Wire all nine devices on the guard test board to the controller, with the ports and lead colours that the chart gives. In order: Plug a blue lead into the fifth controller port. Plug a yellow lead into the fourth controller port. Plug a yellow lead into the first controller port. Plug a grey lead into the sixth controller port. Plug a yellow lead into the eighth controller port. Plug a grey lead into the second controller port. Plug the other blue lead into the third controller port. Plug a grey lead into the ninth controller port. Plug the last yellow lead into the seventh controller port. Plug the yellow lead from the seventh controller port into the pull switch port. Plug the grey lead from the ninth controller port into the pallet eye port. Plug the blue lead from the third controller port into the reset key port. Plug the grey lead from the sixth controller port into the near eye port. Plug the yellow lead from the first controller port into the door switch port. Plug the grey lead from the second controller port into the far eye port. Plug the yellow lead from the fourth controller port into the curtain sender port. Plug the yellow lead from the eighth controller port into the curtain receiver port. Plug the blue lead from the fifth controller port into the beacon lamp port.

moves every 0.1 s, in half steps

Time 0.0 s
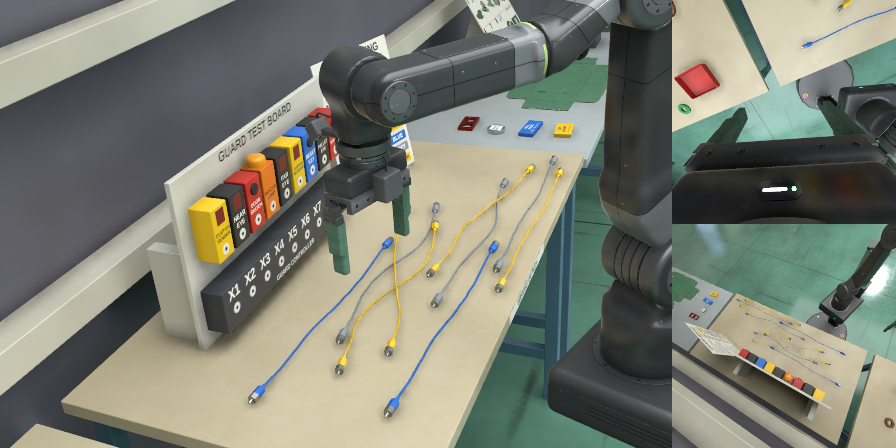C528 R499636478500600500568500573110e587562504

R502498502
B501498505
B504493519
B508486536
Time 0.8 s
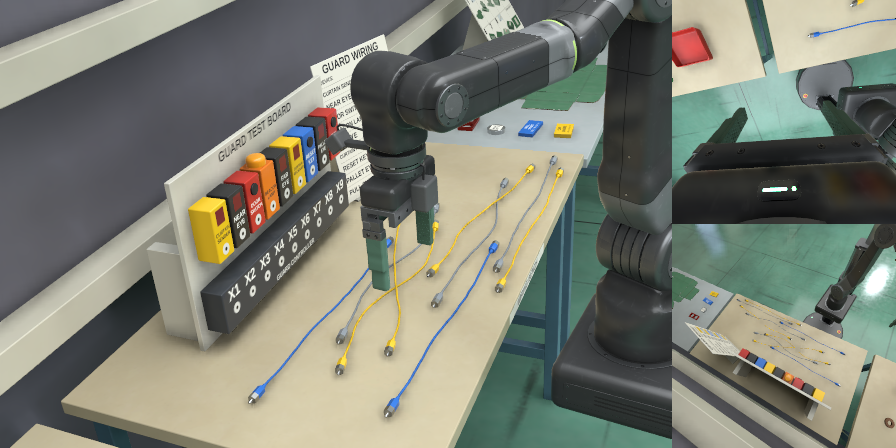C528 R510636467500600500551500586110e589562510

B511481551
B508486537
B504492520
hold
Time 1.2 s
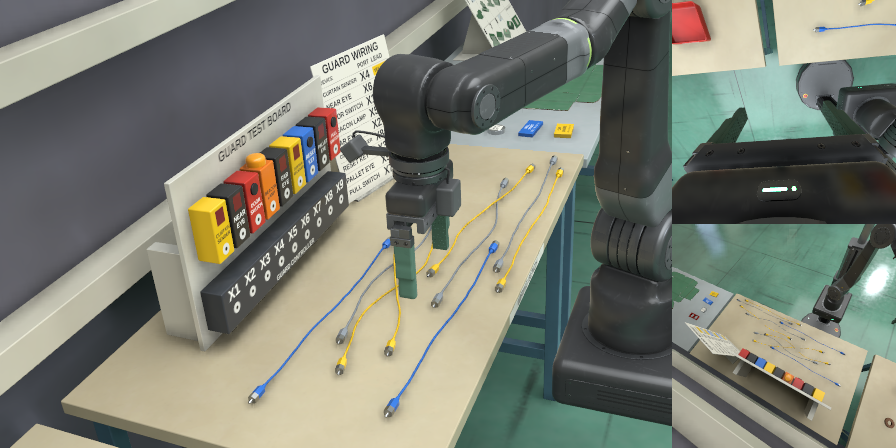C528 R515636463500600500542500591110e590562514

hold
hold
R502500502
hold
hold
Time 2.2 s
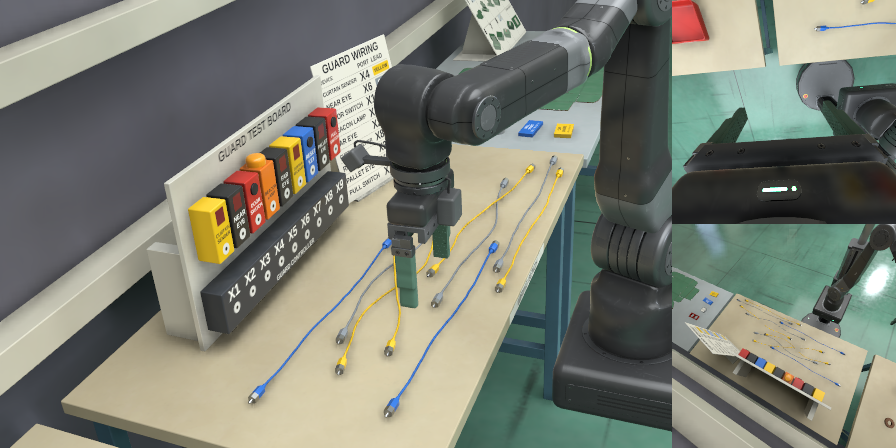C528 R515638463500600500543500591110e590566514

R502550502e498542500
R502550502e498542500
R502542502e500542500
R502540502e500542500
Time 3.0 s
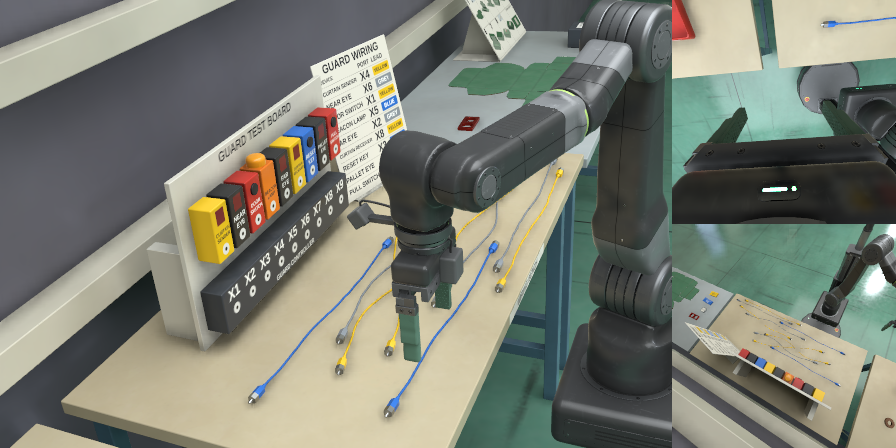C528 R514659463500600500543500591110e590585514

R502532502e502540502
R502518502e502530502
hold
hold
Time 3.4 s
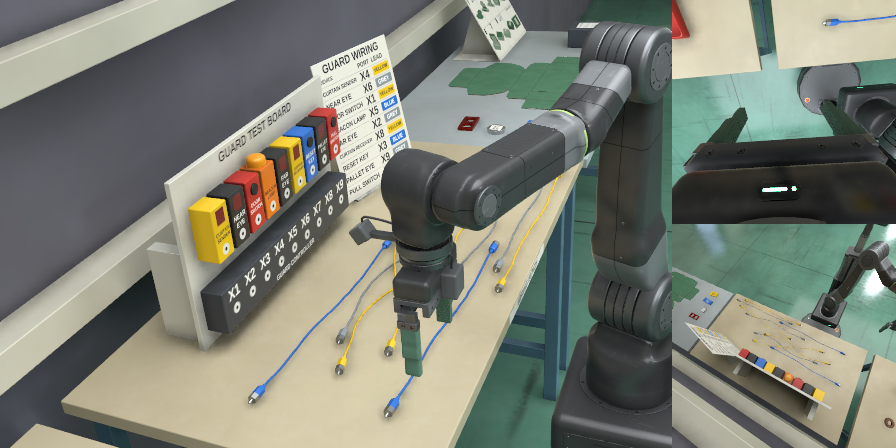C528 R515664463500600500543500591110e590591514

hold
hold
hold
R502504521500504502500
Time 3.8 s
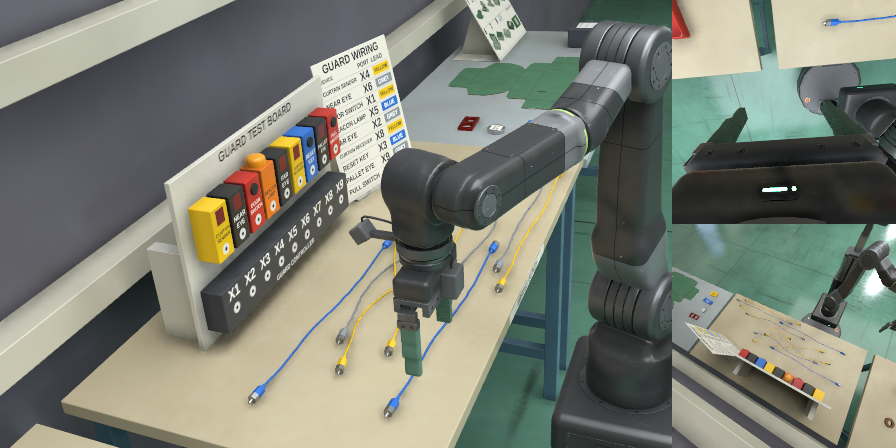C528 R515664463500600500543500590110e590591514

R501506543501510504493
R501510570503514505500
R501514588505518507487
R501516600505522507500
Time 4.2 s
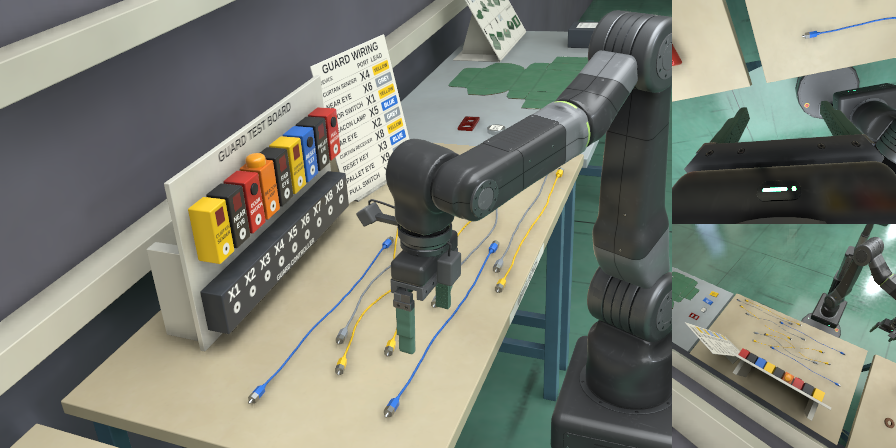C528 R515667479496600502553500585097e595589520

R501516607505524507487
R501516609507524508500
R503516609508524508494
R503516609508524508500
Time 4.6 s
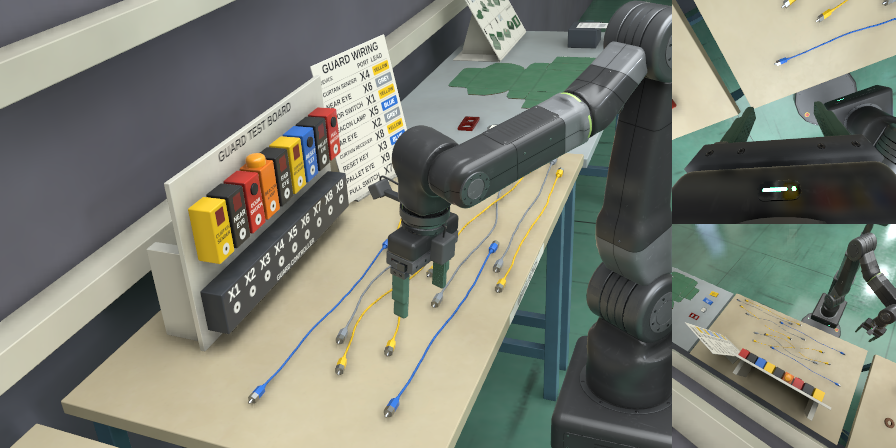C528 R515671503491599508568500573085e603589527

R503516609508524508495
R501516609509524506500
R501516609509524506494
R501516609509524506500
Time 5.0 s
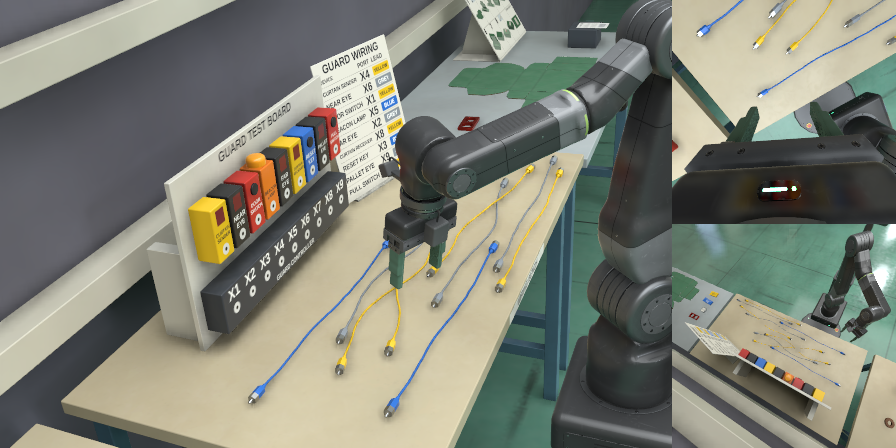C528 R515674527489598515580500560074e608589530

R503516609509524506494
R503518609509524506500
R503516609511524505494
R503516609511524505500
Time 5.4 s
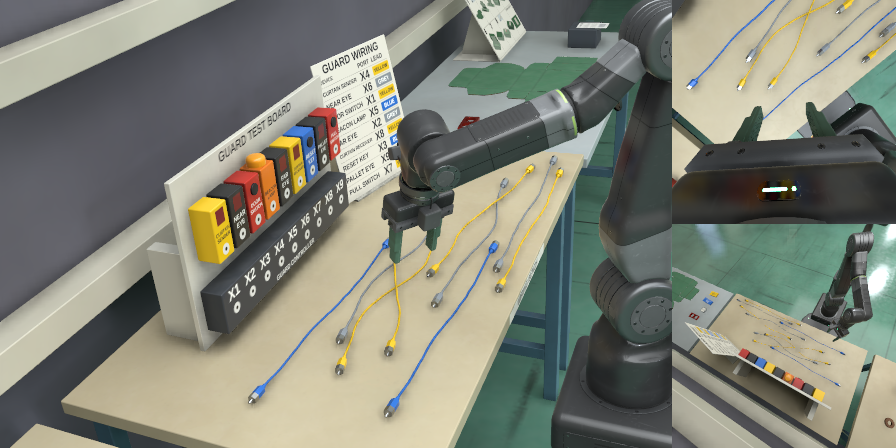C528 R515678550489597523590500544062e608589529

R503516609511524505495
R503516609511524505500
R503518607512524503495
R503516601510522502500
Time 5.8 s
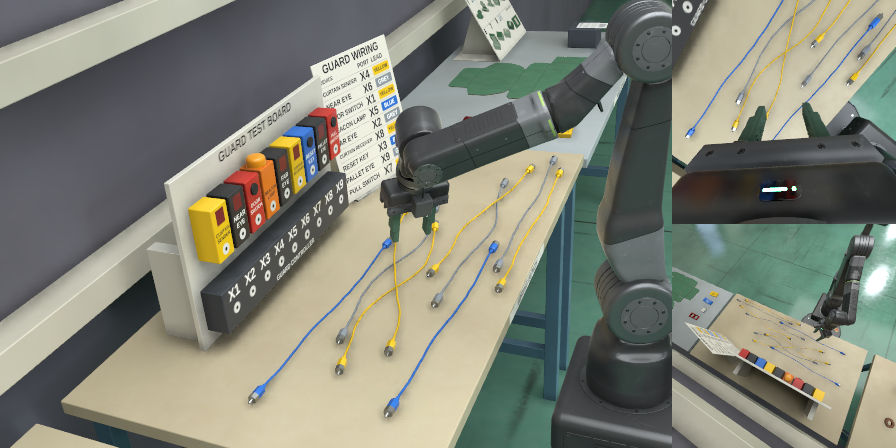C528 R516682571491595531596500529052e602589529

R501512588510520502500
R500508564508514502500
R500506539504508501500
R502502519502504500500
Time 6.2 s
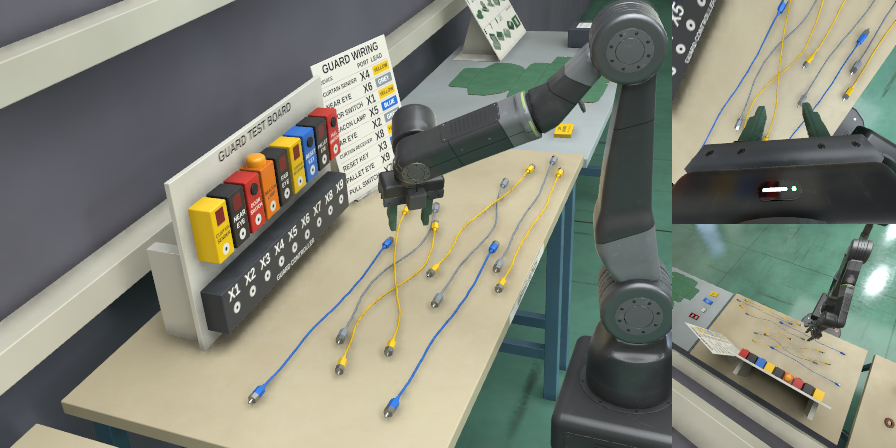C528 R516684586493593536598500518052e596589531

R500500508502502500500
hold
hold
hold
R499508514500502500497
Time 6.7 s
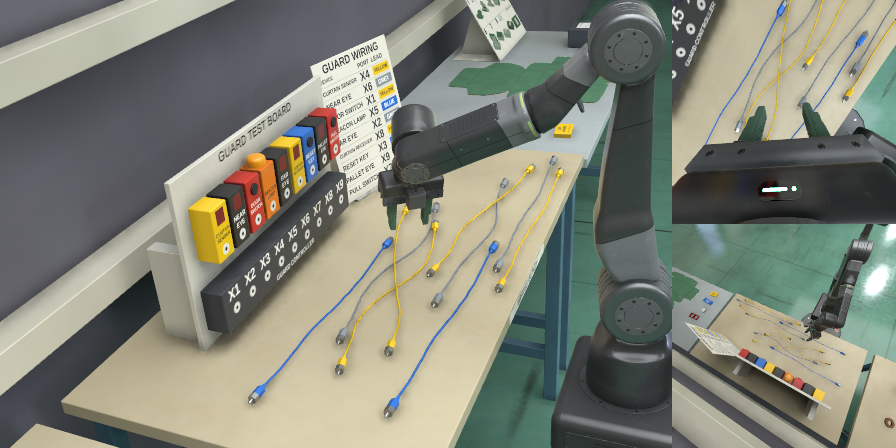C528 R516684587493593537598500517052e595589531

R498516530500506500495
R493526550500512500500
R492536566502518500500
R489540579502522500497
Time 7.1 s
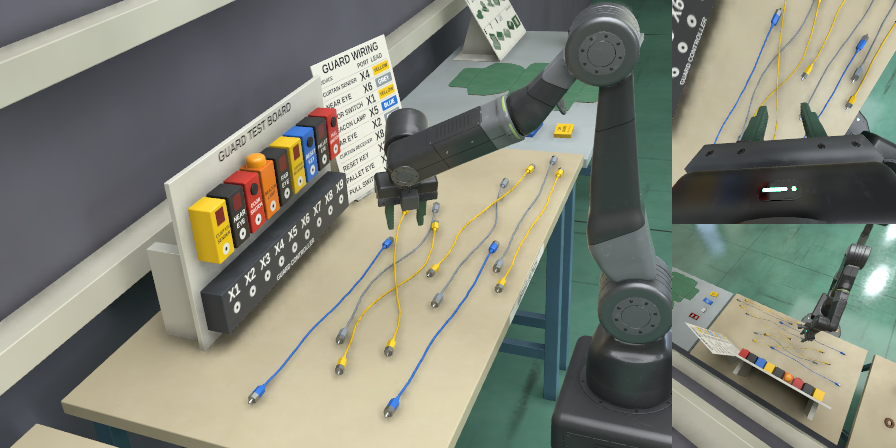C528 R515690597497593537600500509047e586590535

R488538585500524500493
R489538590500524500500
R488538592502524500497
R489536590502524500500
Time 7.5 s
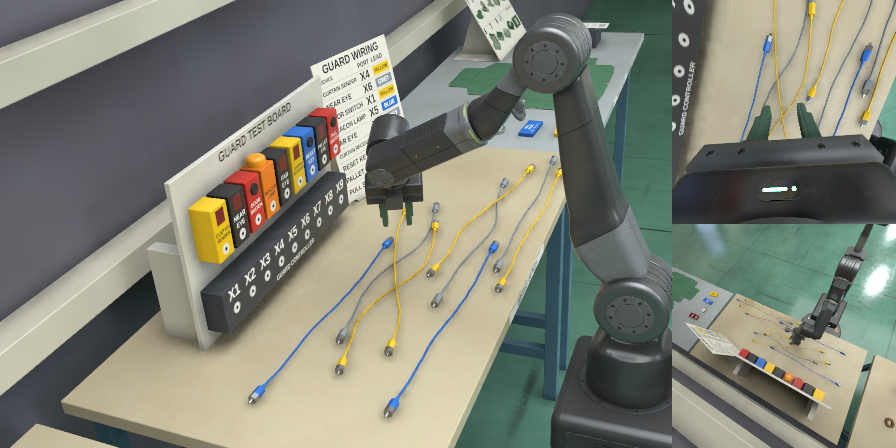C528 R512698617504593537600500490037e571596547

R489534590502524500497
R491536590502524500500
R491540588500524500496
R490546584500524500500
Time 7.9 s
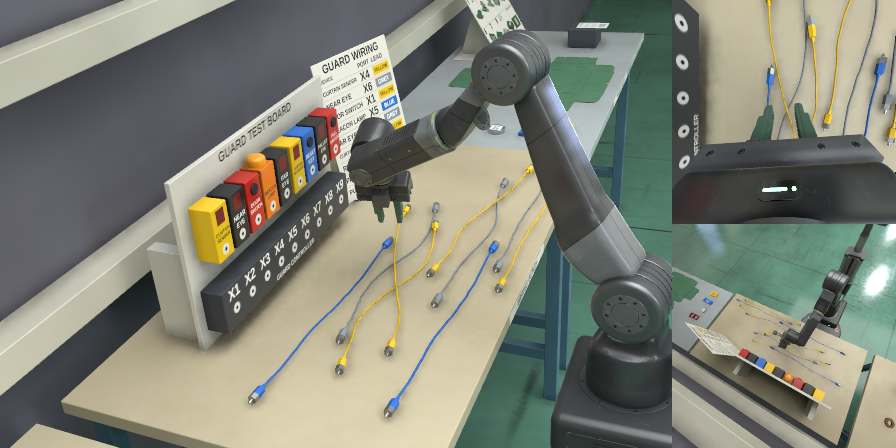C528 R509707637511593535596500472030e558605561

R492550576502524500500
R495552562502522500500
R496550546502516500500
R498536528502510500500
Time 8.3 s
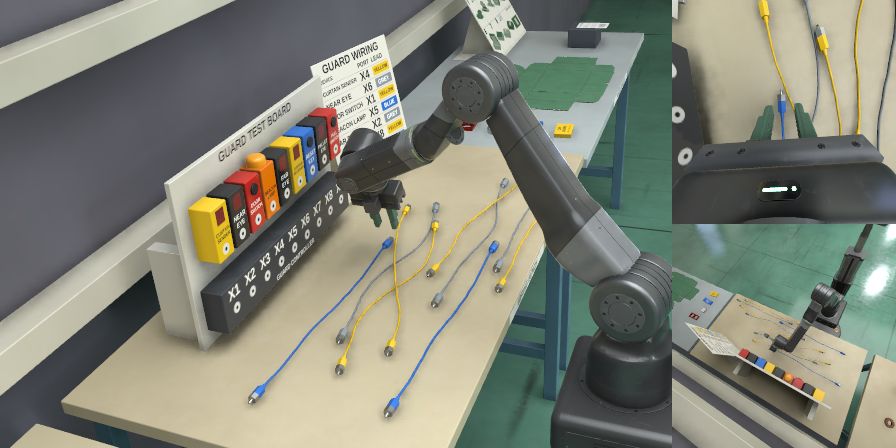C528 R507719651516593533590500457030e549615573

R497520516
R499510506
R500504502
hold
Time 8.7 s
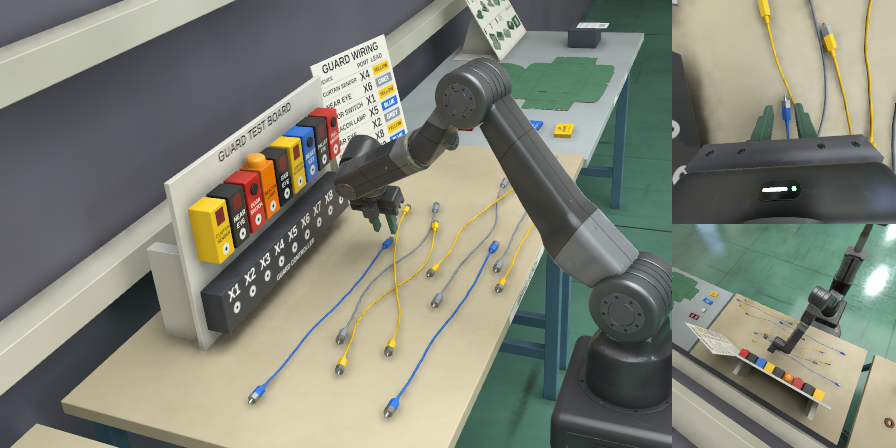C528 R507722653517593533589500455030e547618575

hold
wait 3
R503496497
hold
hold
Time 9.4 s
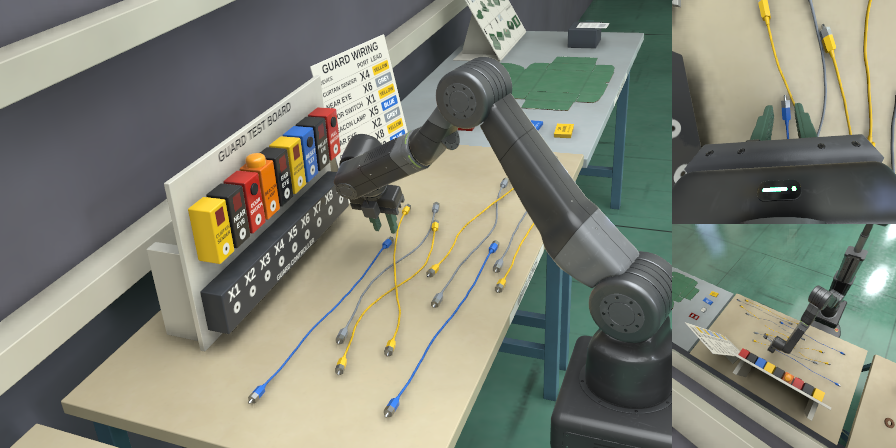C528 R507722653517593534589500455030e547618575

hold
R503516495500502500500
R504530493500504500500
R503532495
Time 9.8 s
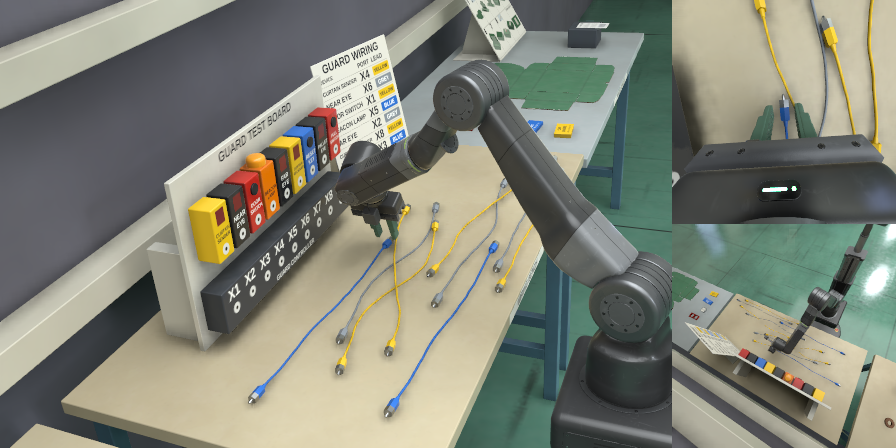C528 R507726653518593533589500454030e546619576

R503524497
R498514500
R493502503
R489498504
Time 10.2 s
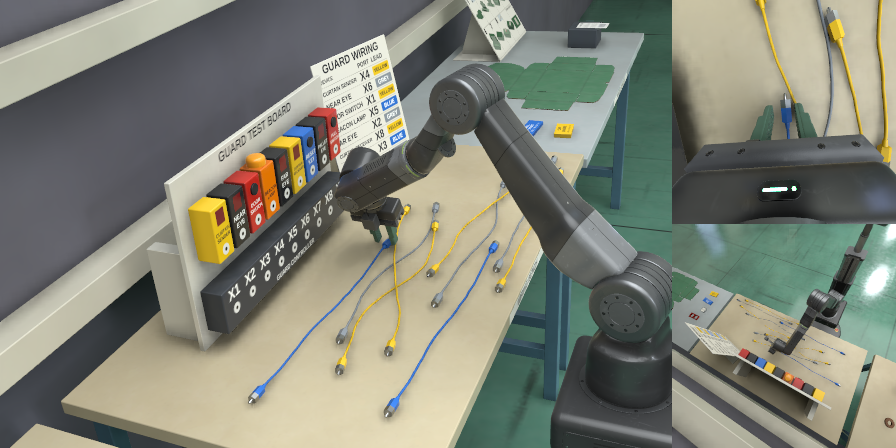C528 R506729653517593533589500454030e545621577

R491498502
R496502501
R498506500
R500508500500500500497
